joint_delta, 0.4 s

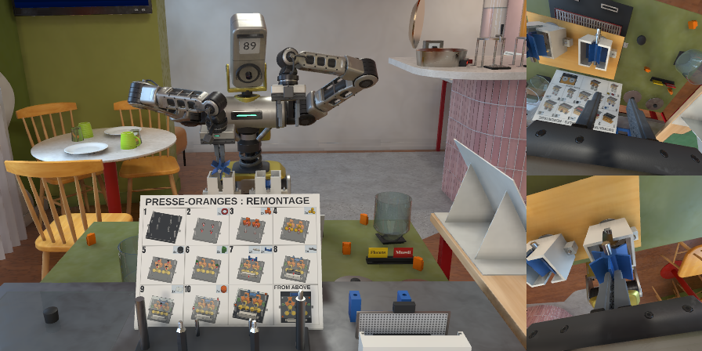R joints 115 26 -103 96 130 -94 67, 360 -76 310, -34 0 -94, 0 -100 0, 3. L joints 135 45 -95 116 116 -96 -109, 360 153 427, 26 1 -96, 0 100 1, 42. Torso joints 352. Base. Camera 1909 116 762, -95 -3 -31, -3 100 -2

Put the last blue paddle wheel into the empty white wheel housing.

R460504482521459540501497 B500500500
